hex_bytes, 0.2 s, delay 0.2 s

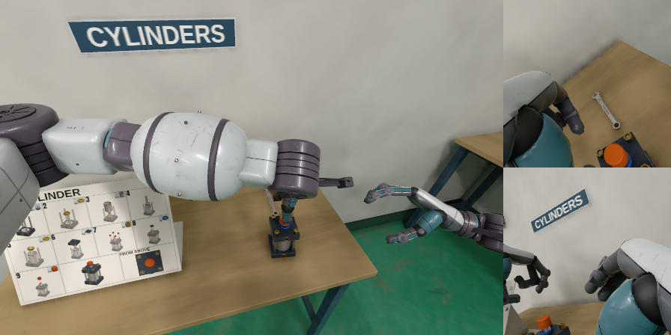R 347 456 368, -90 43 -8, -30 -48 83, 88, tips 21 4 153, 30 112 155, 6 112 154. L 81 442 393, 1 100 0, 10 0 -100, 26, tips 24 -26 133, 25 -90 135, 9 -54 92. Base. Camera 1505, 0 61 79, 100 0 0

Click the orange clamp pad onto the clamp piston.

8008008008008008004208008008008008008008008008006A68DF794800800800CA7800800800800800800800800800800800800
